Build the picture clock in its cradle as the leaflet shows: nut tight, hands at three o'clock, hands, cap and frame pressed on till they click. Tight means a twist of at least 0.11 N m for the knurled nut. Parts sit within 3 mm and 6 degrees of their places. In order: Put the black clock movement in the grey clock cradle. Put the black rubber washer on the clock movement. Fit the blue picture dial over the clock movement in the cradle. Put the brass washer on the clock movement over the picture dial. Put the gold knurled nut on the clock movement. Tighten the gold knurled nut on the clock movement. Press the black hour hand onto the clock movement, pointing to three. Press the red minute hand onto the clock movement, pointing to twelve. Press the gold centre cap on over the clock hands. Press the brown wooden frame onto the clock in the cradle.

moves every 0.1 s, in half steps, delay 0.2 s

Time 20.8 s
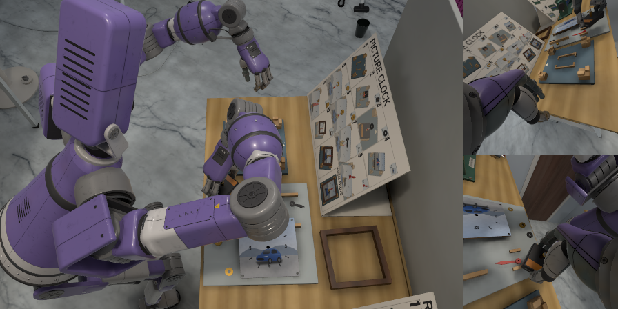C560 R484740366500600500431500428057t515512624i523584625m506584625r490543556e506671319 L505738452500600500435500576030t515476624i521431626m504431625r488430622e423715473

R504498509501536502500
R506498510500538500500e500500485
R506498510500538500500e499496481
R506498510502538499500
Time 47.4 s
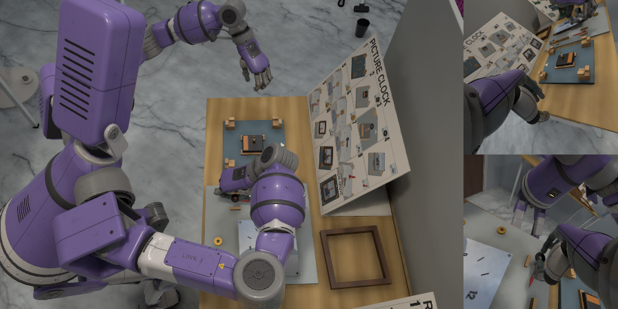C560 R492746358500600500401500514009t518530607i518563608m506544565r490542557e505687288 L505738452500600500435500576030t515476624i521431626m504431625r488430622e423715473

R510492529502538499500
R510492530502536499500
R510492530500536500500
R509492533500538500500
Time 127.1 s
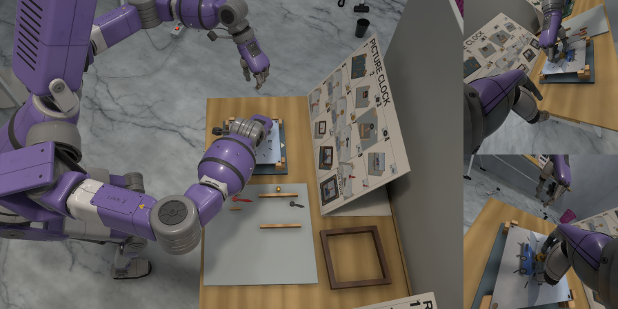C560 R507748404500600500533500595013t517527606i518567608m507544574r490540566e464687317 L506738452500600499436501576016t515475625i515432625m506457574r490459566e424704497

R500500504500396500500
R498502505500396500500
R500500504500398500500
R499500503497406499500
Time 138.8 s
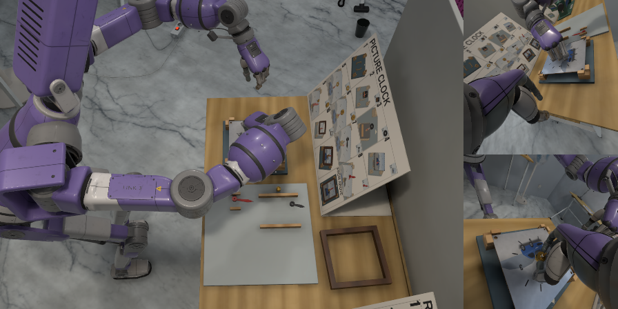C560 R506749404499600501432499573012t517528606i518566607m506543574r490540566e469701344 L506738452500600500436500576016t515475625i515432625m506457574r490459566e424705497

hold
hold
hold
R500500500500514500500t501502500i500498500
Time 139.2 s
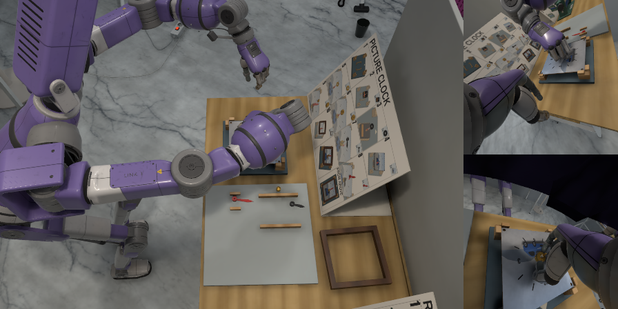C560 R506749405500600501420499560012t517528606i518566607m506543574r490540566e469700352 L506738452500600499436501576016t515475625i515432625m506457574r490459566e424705497

R499500498500532500500t501505500i500495500
R503500497500564500500e500502405
R503500497500590500500t500499500i500495500
R501500497500602500500t500500499i500498499
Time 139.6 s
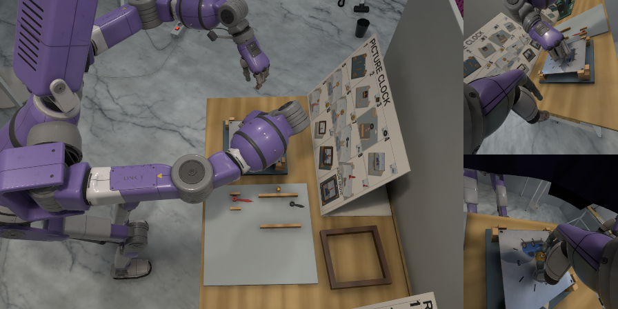C560 R506749405500600500427500569010t517529606i518565608m506543574r490540566e469700347 L506738452500600499436501576016t515475625i515432625m506457574r490459566e424705497

R501500497502606499500t500504498i501494497m500500498r500500498e481482395
R501498497504598498500t501510496i502491495m501500497r500500497
R498498496504588498500t502511496i502490495m501500497
R499498498502582499500t502512495i502489494m500500497r500500497
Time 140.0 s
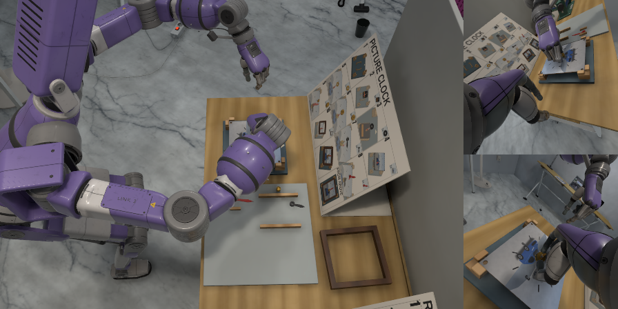C560 R507749404500600499490501599008t517530606i518562608m506543573r490540566e467698324 L506739452500600499436501576016t515475625i515432625m506457574r490459566e424705497

R499500498502580499500m500500497r500500497
R499500498502580499500i502488494m500500497
R499500498500584500500m500500497r500500497
R500500500500588500500
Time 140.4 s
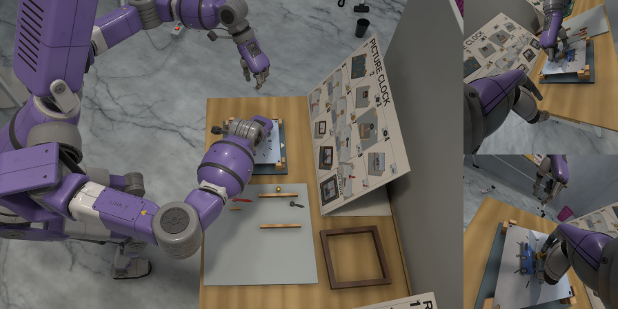C560 R506749404500600500550500587007t518531606i518562608m506543569r490540561e464691315 L506738452500600499436501576016t515475625i515432625m506457574r490459566e424705497

R498500501500594500500t500511495m500500497r500501497
R498500501499602498500e518492566
R498500501497606499500
R501500502497606499500m500501498r500501499e516496593
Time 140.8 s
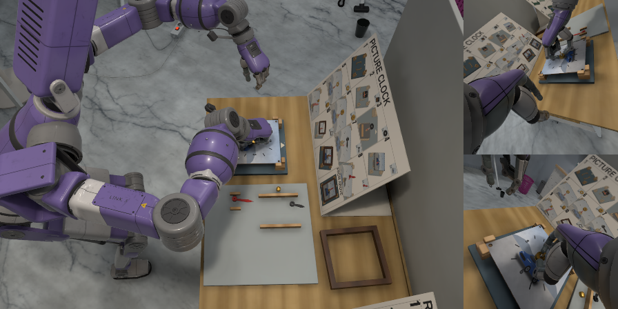C560 R506749403499600501592500539006t518531606i518562608m506543566r490541558e466689320 L505738452500600499436501576016t515475625i515432625m506457574r490459566e424705497

R501500502498608501500
R499500503497606499500
R499500503497608499500m500501499r500501499e500512600
R499502503496608502500e490484601
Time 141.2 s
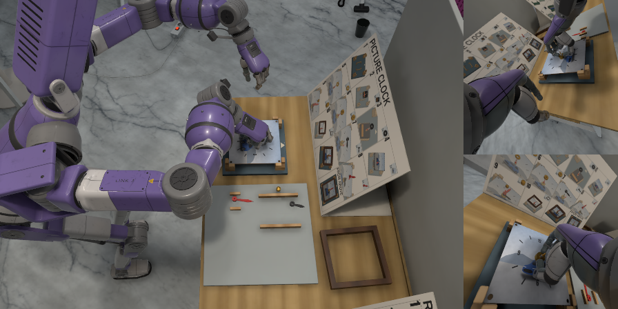C560 R506749403500600501593501463007t518531606i518562608m506544563r490542557e469688338 L505738452500600500436501576016t515475625i515432625m506457574r490459566e424705497

R499500503498588501500e486470588
R501500502497546499500
hold
hold
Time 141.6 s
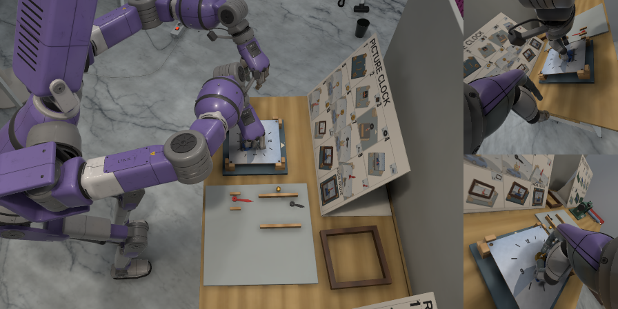C560 R505749404500600501543501410007t517531606i518562608m506545562r490543556e468687358 L505738452500600499436501576016t515475625i515432625m506457574r490459566e424705497

hold
hold
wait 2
R502500499500486500500t501506498i501494497
R502500499500468500500t500499500i500499500
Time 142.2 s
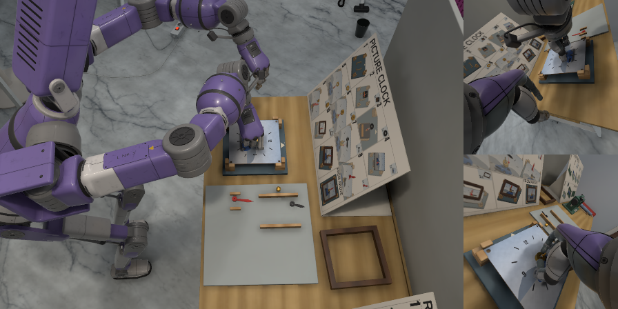C560 R505749404501600500538500407007t517531606i518562608m506545562r490543556e467686360 L505738452500600499436501576016t515475625i515432625m506457574r490459566e424705497

R504500498500436500500i500501500
R504500498500406500500t500498500i500502500e505474427 Le500502500
R503500497499394503500t500497501i500503500
R501500497499392503500t499497500i499503500e496480406
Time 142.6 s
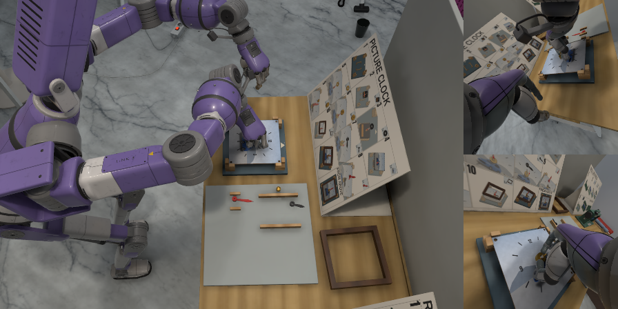C560 R506748404501600500567500426009t518530606i518563608m506545562r490543556e468684354 L506738452500600499436501576016t515475625i515432625m506457574r490459566e424705497

R502500499500392500500
R503500501502388499500m500499502r500499502e487500399
R504500498503390501500m500499506r500499505
R504500498501392502500i500500499m500500507r500499505e482506423
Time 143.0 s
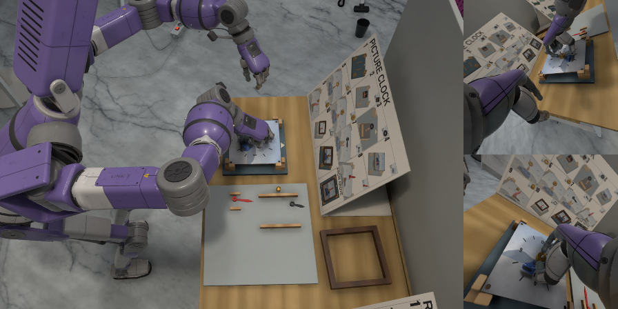C560 R506749404500600499600500497014t517527607i517566608m506545562r490543556e468681335 L506738452500600499436501576016t515475625i515432625m506457574r490459566e424705497

R503500501502402499500m500500506r500499506e484494450
R503498501502416499500t501501500m500500506r500499505
R503498501503426501500r500499504
R504498500503428501500m500500503r500499503
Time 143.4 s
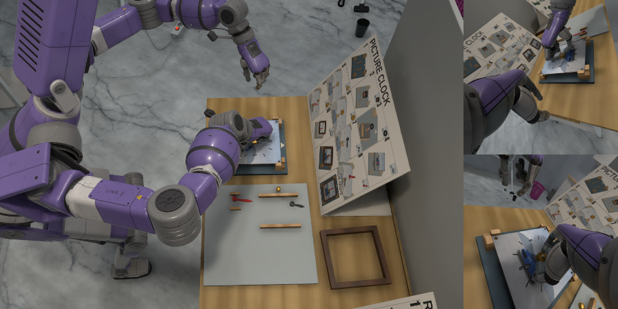C560 R506749404500600499575500566013t517527606i517566608m506544570r490541562e464681320 L506739452500600499436501576016t515475625i515432625m506457574r490459566e424705497

R503500503502426499500
R502500504500426500500m500500501e510576509
R501500502500414500500e515588531
R502502499501404502500
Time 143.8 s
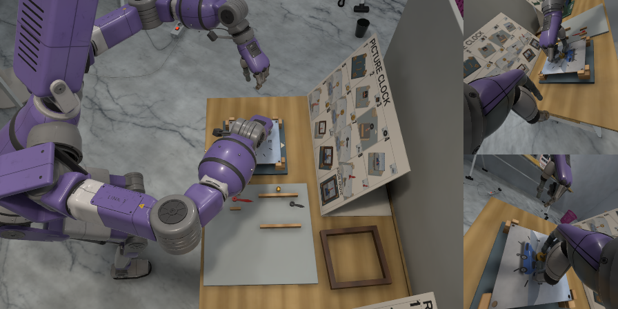C560 R507748404500600500530500595013t518528606i517567607m506544574r490540566e464686317 L506738452500600499436501576016t515475625i515432625m506457574r490459566e424705497

R501502502500398500500
R498500505500396500500
R498500505500400500500
R499502503497406499500e502482637
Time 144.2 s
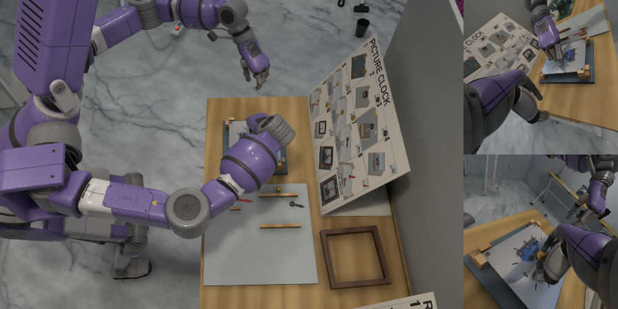C560 R507749404500600500460500592012t518528606i517567607m506544574r490540566e468700328 L506738452500600500436501576016t515475625i515432625m506457574r490459566e424705497

R499500503497428497500
R501496502497462497500
R499498498
R501498497
